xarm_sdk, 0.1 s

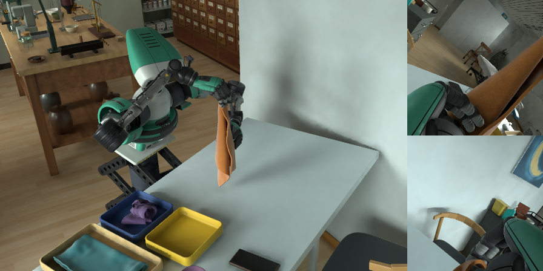R 504 -44 409, 30 30 -91, 89 25 37, 0, tips 15 45 122, 19 57 126, 4 56 125, -12 51 121, -28 52 110. L 459 -7 209, -15 -98 -14, -99 16 -6, 18, tips 15 -30 124, 21 -62 125, 4 -64 125, -12 -58 122, -28 -60 109. Base. Camera 1377 -1274 1075, -55 69 -47, 80 60 -6
right.set_servo_cartesian([504.4, -44.4, 409.3, 157.6, -11.1, 109.9])
right.set_gripper_position(0)
right.move_thumb(14.6, 45.3, 121.9)
right.move_index(19.4, 57.3, 125.6)
right.move_middle(3.7, 55.8, 124.9)
right.move_ring(-12.5, 50.6, 121.5)
right.move_little(-27.9, 52.3, 109.6)
left.set_servo_cartesian([459.3, -7.4, 209.3, -155.9, -81.2, -122.8])
left.set_gripper_position(155)
left.move_thumb(15.2, -30.5, 123.8)
left.move_index(20.9, -62.4, 125.2)
left.move_middle(4.2, -63.6, 124.9)
left.move_ring(-12.3, -58.0, 121.7)
left.move_little(-27.6, -60.0, 109.4)
base.move(0.0, 0.0, 0.0)

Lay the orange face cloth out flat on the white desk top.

right.set_servo_cartesian([504.5, -44.3, 409.4, 157.6, -11.1, 109.9])
right.move_thumb(18.1, 65.1, 111.9)
right.move_index(19.5, 40.7, 118.5)
right.move_middle(4.8, 49.3, 121.5)
right.move_ring(-12.5, 51.2, 121.4)
left.set_servo_cartesian([459.1, -8.0, 209.0, -155.9, -81.2, -122.8])
left.set_gripper_position(152)
left.move_thumb(15.5, -31.2, 123.8)
left.move_index(20.9, -61.9, 124.4)
left.move_middle(4.2, -63.5, 125.0)
left.move_ring(-12.3, -57.9, 121.7)
base.move(0.2, 0.0, 0.0)
